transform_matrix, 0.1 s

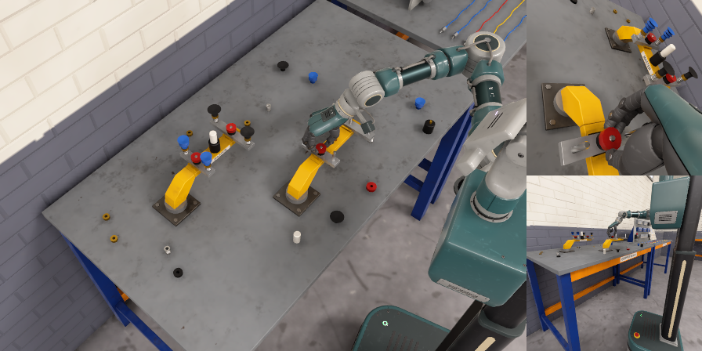R 475 -192 994, 0 0 -100, 82 58 0, 18, tips 6 29 123, 23 62 125, 7 64 124, -10 43 56, -22 41 51. Base. Camera 186 691 2155, 27 -51 -82, -89 -45 -2
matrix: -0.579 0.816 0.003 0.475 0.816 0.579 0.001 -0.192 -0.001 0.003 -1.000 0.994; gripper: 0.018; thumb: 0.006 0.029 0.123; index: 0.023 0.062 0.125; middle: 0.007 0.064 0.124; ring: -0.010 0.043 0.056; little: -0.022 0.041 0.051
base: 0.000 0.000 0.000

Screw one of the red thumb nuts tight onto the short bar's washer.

matrix: -0.546 0.838 0.008 0.476 0.838 0.546 0.000 -0.193 -0.005 0.006 -1.000 0.994; gripper: 0.003; thumb: 0.025 0.067 0.105; index: 0.020 0.042 0.117; middle: 0.005 0.047 0.116; ring: -0.010 0.042 0.056; little: -0.021 0.041 0.052
base: 0.000 0.000 -0.001
